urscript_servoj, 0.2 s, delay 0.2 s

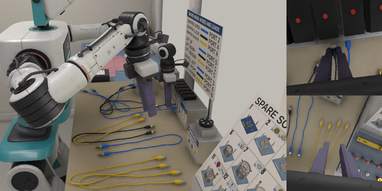R joints 119 75 -90 114 103 -102 27, 405 -349 1102, 19 5 -98, 25 -97 0, 27. L joints 93 15 -105 66 96 -76 51, 576 88 886, 6 0 -100, 1 -100 0, 12. Torso joints 366. Base. Camera 270 -1067 1497, 14 89 -43, 99 -15 1
servoj([2.0748, 1.3027, -1.5768, 1.9873, 1.8026, -1.7721, 0.4686]) # right
rq_move(201) # right
servoj([1.6267, 0.2577, -1.8317, 1.1502, 1.6751, -1.3248, 0.8871]) # left
rq_move(231) # left
set_torso([0.366])
set_base([0.000, 0.000, 0.0000])

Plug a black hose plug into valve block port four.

servoj([2.0741, 1.3019, -1.5774, 1.9857, 1.8024, -1.7716, 0.4677]) # right
servoj([1.6198, 0.2408, -1.8268, 1.1054, 1.6759, -1.3277, 0.8598]) # left
rq_move(255) # left
